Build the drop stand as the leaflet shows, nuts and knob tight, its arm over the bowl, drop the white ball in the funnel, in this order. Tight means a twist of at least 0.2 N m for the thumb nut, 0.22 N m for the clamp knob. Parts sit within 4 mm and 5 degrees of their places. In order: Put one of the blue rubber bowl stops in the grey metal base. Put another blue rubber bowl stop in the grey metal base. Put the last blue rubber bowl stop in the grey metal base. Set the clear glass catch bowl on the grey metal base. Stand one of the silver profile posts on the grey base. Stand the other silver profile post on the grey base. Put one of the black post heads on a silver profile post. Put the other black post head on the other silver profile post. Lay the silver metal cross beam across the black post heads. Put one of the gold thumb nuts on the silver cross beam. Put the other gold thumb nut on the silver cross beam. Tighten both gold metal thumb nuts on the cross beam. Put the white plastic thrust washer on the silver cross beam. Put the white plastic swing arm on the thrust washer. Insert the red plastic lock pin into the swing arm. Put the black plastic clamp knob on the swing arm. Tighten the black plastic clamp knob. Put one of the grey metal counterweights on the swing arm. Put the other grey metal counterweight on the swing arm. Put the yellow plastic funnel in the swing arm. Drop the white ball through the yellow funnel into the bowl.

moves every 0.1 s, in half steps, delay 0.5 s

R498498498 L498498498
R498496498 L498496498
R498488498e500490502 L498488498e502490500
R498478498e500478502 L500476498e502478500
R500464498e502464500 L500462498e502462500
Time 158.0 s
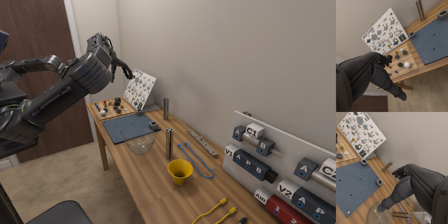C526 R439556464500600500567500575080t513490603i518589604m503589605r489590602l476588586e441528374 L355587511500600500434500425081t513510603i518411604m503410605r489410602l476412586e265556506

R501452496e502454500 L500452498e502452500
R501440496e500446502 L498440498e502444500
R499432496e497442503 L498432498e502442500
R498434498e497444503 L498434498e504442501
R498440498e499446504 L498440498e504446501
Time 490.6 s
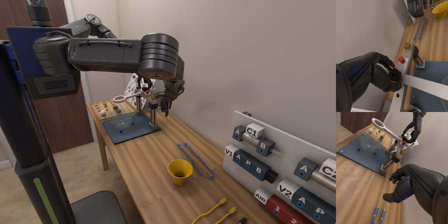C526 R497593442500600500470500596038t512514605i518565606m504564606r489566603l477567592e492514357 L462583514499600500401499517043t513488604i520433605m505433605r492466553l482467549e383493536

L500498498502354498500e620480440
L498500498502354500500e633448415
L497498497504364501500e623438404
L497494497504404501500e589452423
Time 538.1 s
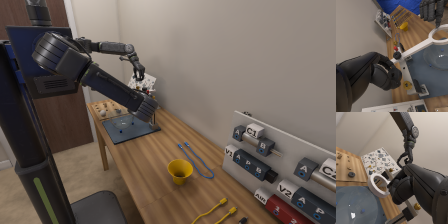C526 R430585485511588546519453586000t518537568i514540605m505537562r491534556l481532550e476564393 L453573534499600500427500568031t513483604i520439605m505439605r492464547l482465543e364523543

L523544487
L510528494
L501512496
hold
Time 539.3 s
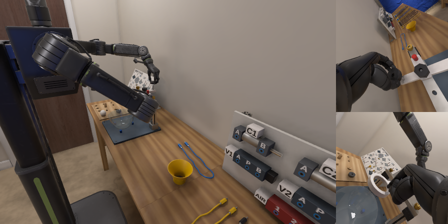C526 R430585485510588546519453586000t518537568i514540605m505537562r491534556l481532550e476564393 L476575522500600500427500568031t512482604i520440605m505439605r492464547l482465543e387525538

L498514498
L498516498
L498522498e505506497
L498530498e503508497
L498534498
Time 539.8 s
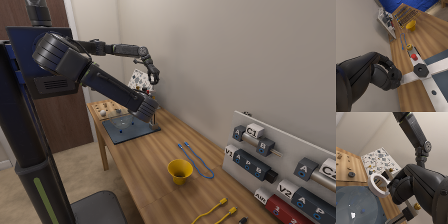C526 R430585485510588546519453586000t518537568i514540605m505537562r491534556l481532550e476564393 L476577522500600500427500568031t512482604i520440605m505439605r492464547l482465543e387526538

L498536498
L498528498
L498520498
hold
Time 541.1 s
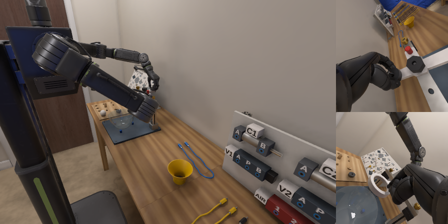C526 R430585485510588546519453586000t518537568i514540605m505537562r491534556l481532550e476564393 L475587522500600501427499568031t512483604i520440605m506439605r492464547l482465543e387530537

R588514388485492503500e532422343 L475422491t500508500i500492500m500492500r500500502l500500502
R589520384485492503500e515416337 L452432485t501509500i500491500m500491500r500501503l500501503
R591522383485492503500e498410340 L416460482r500501506l500502505
R591522383485492503500e483406345 L386488477r500501505
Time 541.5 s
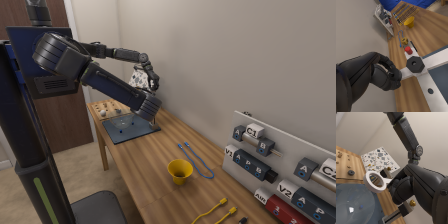C526 R434582480509590543519456588000t518537568i514540605m505537562r491534556l481532550e481560388 L475586522500600500427499568035t512484604i520438605m505437606r492464547l482465543e387529537

R593522385485492501500e470406358 L365512481t500501500l500500502
R592522387485492501500 L359522488r500500502l501500501
R594524390485492501500 L357528506r500500502l501500501
R596526390485492503500 L360532523
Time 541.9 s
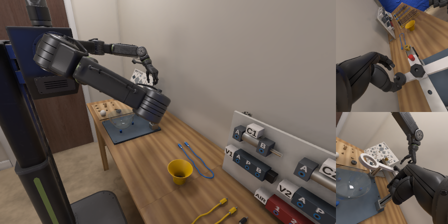C526 R448584463506593537515462591000t518537568i514540605m505537562r491534556l481532550e486549364 L472575521500600501427499568049t512491605i520430605m505430606r492465549l482465544e383524539

R596528390485494503500 L359534537l500500501
R595526392485494501500 L363534548l500500501
R593524391485494501500 L374532562
R593520393485494501500 L385532575
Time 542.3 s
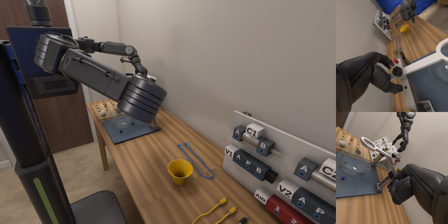C526 R463588444504595529511470595000t518537568i514540605m505537562r491534556l481532550e482534340 L453575518500600501427499568055t513494604i520427605m505427606r492466554l482467548e364523543

R591520391485494501500 L397534588
R589520391487492501500 L405538596
R587530394487492501500 L422554587
R585544402485492501500 L440572569500500500500
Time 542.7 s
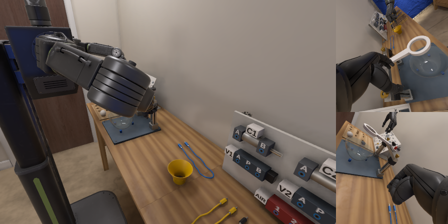C526 R478593425502598521507479597000t518537568i514540605m505537562r491534556l481532550e474523326 L431580523500600501427500568055t512494604i520427605m505427606r492466555l482467549e343522541

R578568413486492499500 L462598543
R570588421484492499500 L481620522
R558600433486492499500 L492636510
R543600444486492499500 L497644503e558548515
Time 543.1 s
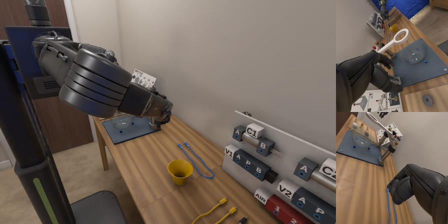C526 R493596407501599514504486599000t518537568i514540605m505537562r491534556l481532550e468520319 L413585536500600500427500568055t512494604i520427605m505427606r492466555l482467550e330520537

R527582459 L498640500
R514560474 L498632500
R505534487 L497604497
L497574497
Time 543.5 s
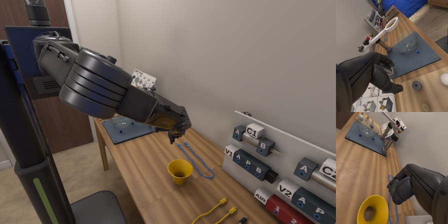C526 R505604394500600508500492600000t518537568i514540605m505537562r491534556l481532550e469521321 L406597545500600500427501568055t512494604i520427605m505427606r492466555l482467550e330523537

L497542497
hold
hold
hold
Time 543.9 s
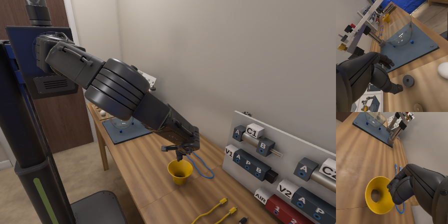C526 R512619385499600501497499600000t518537568i514540605m505537562r491534556l481532550e475525327 L406620546500600499427501568055t512494604i520427605m505427606r492466555l482467550e340532539

hold
hold
hold
R498498502 L500498502
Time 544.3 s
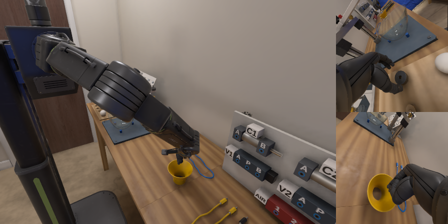C526 R513622384500600501496499600000t518537568i514540605m505537562r491534556l481532550e475526328 L406632546500600500427500568055t512494604i520427605m505427606r492466555l482467550e344537538

hold
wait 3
R498500500 L498508498
L497518497
L497534497
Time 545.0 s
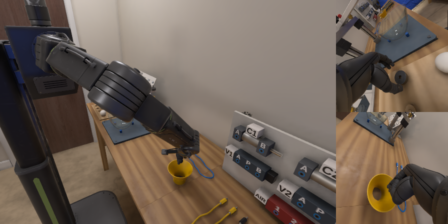C526 R513622384500600501496499600000t518537568i514540605m505537562r491534556l481532550e475526328 L406633546500600500427500568055t512494604i520427605m505427606r492466555l482467550e344537538

L496540499
L497538497
L496528499
R498498500 L498516498
hold
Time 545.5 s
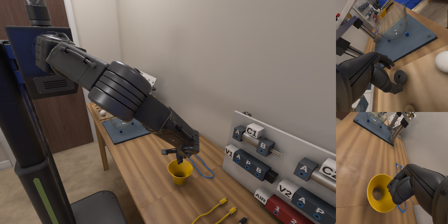C526 R513622384500600501496499600000t518537568i514540605m505537562r491534556l481532550e476526328 L406634546500600500427500568055t512494604i520427605m505427606r492466555l482467550e345538538

hold
hold
Ri500501500
Rt499500508i499511503m500501504r500500501
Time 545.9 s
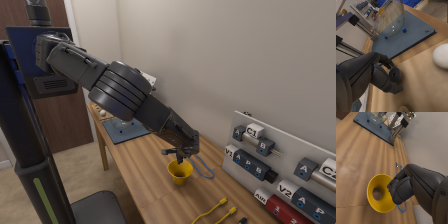C526 R513622384500600501496499600000t518537568i514540605m505537562r491534556l481532550e476526328 L405640546500600500427500568055t512494604i520427605m505427606r492466555l482467550e347542537

Rt497490525i498536502m499510520r500502513l500499505
Rt497468535i500557494m498539534r498521536l499506525
Rt497444521i504556485m498565525r497553538l495535538
Rt496444500i503537484m499563507r496574516l493568519
Rt498462488i503518488m500539493r500557497l494566493
Rt498482489i502510492
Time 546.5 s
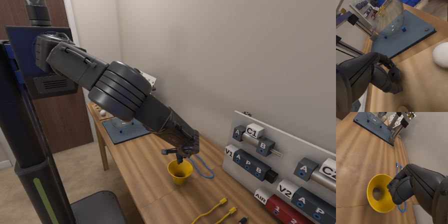C526 R513622384500600501496499600000t518537569i514541605m505537563r491534556l481532550e476526328 L405641546500600500427500568055t512494604i520427605m505427606r492466555l482467550e347543537

Rt501494494i502507493r502509495
Rt501497496i501502496l500504495
Rt501500500i500498501m500499502r500499500l500502498 Lt500495500i500504500m500505500
Ri500497502m500498502r500498501 Li500505500
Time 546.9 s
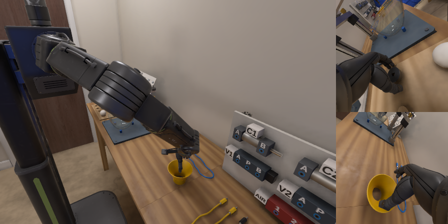C526 R513622384500600501496499600080t513487602i516601598m503596597r488582598l478566590e476526328 L405641546500600500427500568055t512494604i520427605m505427606r492466555l482467550e347543537

Rt500501501 Lt500495500i500505500m500505500
Lt500496500i500505500m500506500
Lt500496500i500505500m500506500
Lt500496500i500505500m500506500
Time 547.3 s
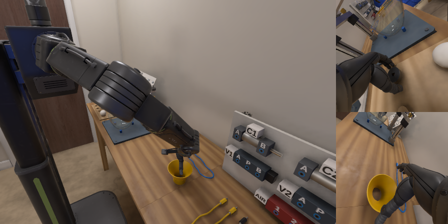C526 R513622384500600501496499600080t513470590i518611590m503610591r490611588l475603573e476526328 L405641546500600500427500568055t512494604i520427605m505427606r492466555l482467550e347543537

Lt500496500i500505500m500506500
Lt500496500i500505500m500506500
Lt500499500i500501500m500501499
Lt500493499i499503499m500504498
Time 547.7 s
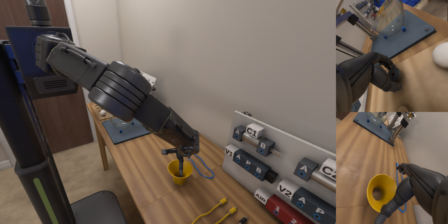C526 R513622384500600501496499600080t513470591i518608591m503609593r490609589l475604571e476526328 L405641546500600500427500568043t513489605i520433605m505433606r492466555l482467550e347543537

Lt501484497i499507498m500508497r500500498l500500498
Lt502477494i499511497m500512496
R498502500 Lr500500497l501500498
R498514500 Lt501478494i499512498m500513496l501499498
R498528502 Lr500500498
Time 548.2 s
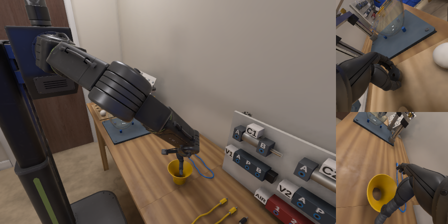C526 R513622384500600501496499600080t513470591i518608591m503609593r490609589l475604571e476526328 L406641546500600500427500568035t513486605i520438606m505439606r492466555l482467550e347543537

R496544501e507534516 Lr500500498l500500498
R496550501e503540515 L498498500
R496544501 Lt502478494r500500498l500500498
R498530500 L498494500
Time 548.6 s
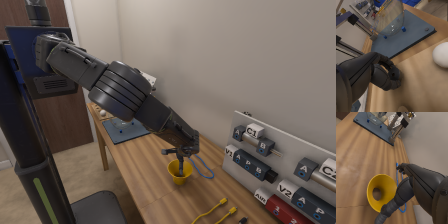C526 R513622384500600501496499600080t513470591i518608591m503609593r490609589l475604571e476526328 L405641546500600500427500568031t513483604i520439605m505440605r492466553l482467548e347543537

L496488499r500500498l500499498
L496480499e497482505
R498500500 L496474499
L498474500i498511497r499499499l500499499
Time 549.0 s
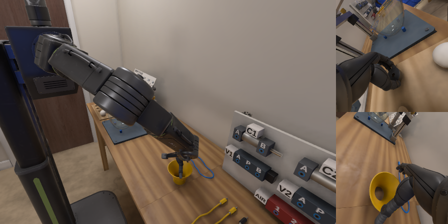C526 R512628385500600501496499600080t513470591i518608591m503609593r490609589l475604571e477530330 L405641546500600500427500568031t513483604i521440605m505440605r492466551l482467546e347543537

hold
L498490498
hold
Lr500499499
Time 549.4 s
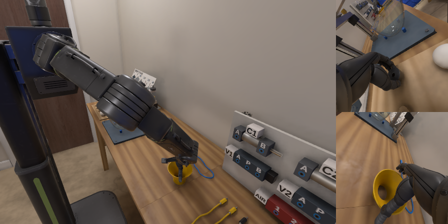C526 R512632385500600501496499600080t513470591i518608591m503609593r490609589l475604571e477534332 L405639546500600500427500568031t513483604i521440605m505440606r492466549l482466544e347542537

hold
Rt500501501i500498502m500498502r500499501l501498502
Rt500507505i500492506m500493506r500493506l502494507 L502488498
Rt500511508i500487509m500488509r500488509l502490510 L509472496
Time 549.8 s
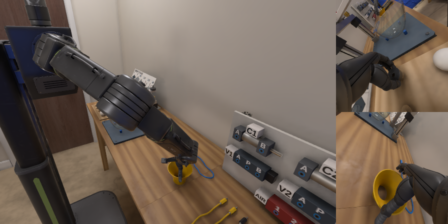C526 R512632385500600501496499600080t513470591i518608591m503609593r490609589l475604571e477534332 L405637546500600500427500568031t513484604i521440605m505440605r491465548l482465543e346539538

Rt500510507i500487508m500487508r500488508l501491509 L520442492
Ri500489507m500488507r500488507l500490508 L531414488
Rt500497498i500500499m500502498r500497502l500498502 L540388486
Rt500500499i500499499 L547372484
L549364482
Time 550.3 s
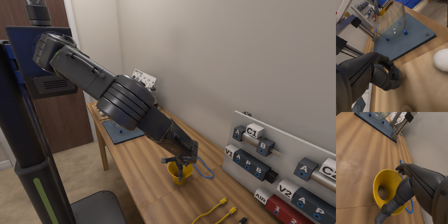C526 R512632385500600501496499600080t513472592i518606594m503606595r490607591l475602574e477533332 L405636546500600500427500568031t513484604i520440605m505440605r491464547l482465543e345539538

Rt500505503i500495503m500496502r500498501l500498501 L549362480
Rt500505503i500495503l500496502 L547362482
L547362482e497464503
Rt499505502i499493503m500496502r500498501l500498501 L551368481e511468506
